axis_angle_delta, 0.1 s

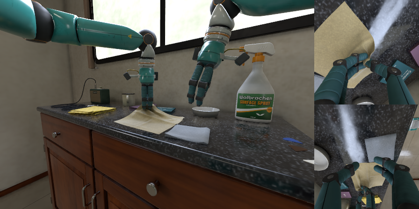R 527 142 910, 0 23 -97, -100 -1 0, 33, tips 0 -26 145, 12 25 147, -12 25 146. L 552 349 868, 12 10 -99, 74 65 16, 0, tips 0 4 141, 12 -5 144, -12 -6 144. Head 33 8. Camera 170 50 941, 83 54 -14, 55 -84 0

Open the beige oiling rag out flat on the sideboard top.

right gripper: 3.4; thumb: 0.0 0.0 0.0; index: 0.0 0.0 0.0; middle: 0.0 0.0 0.0
left position: 0.8 0.7 -0.2; rotation: 0.65 -0.76 0.00 8.1; thumb: 0.0 -1.7 -1.0; index: 0.0 1.3 -0.7; middle: 0.0 1.5 -0.7
